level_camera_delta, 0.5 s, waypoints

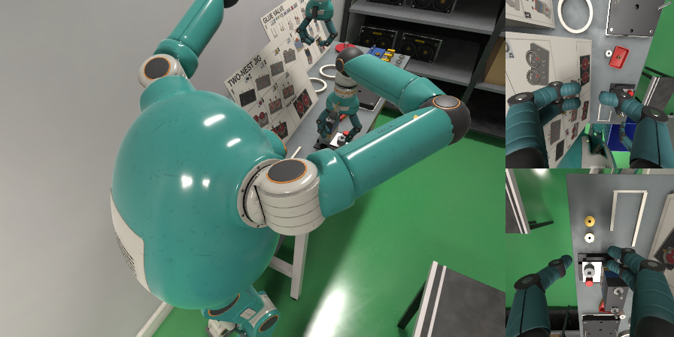R 226 647 792, -1 100 1, -88 -1 47, 51, tips 0 -35 146, 12 34 147, -12 33 146. L 192 508 1097, -1 100 -1, 85 0 -52, 23, tips 0 21 129, 12 -19 130, -12 -19 130. Base. Camera 1619, -3 70 71, 100 4 0

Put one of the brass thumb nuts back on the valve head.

R500578497499498500501t500499500i500501500m500500500 L500500500500500500499t500500500i500500500m500500500 B500500500
